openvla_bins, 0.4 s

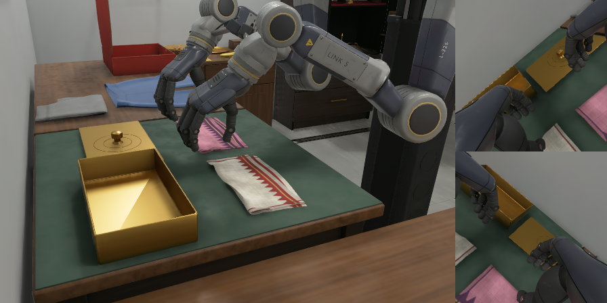R -90 -88 888, 8 94 34, -83 25 -50, 48, tips 15 15 124, 21 78 126, 4 78 126, -13 79 122, -28 81 109. L -33 -27 761, -1 85 52, 98 -10 18, 48, tips 15 -15 124, 21 -78 125, 4 -78 125, -13 -79 121, -28 -81 109. Base. Camera 359, 1 -91 -41

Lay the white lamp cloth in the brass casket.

155 154 87 121 125 131 142 128 127 128 128 130 128 128 130 128 128 129 128 128 130 128 152 146 91 131 126 136 141 128 129 128 128 126 128 128 128 128 128 126 128 128 126 128 128 128 128
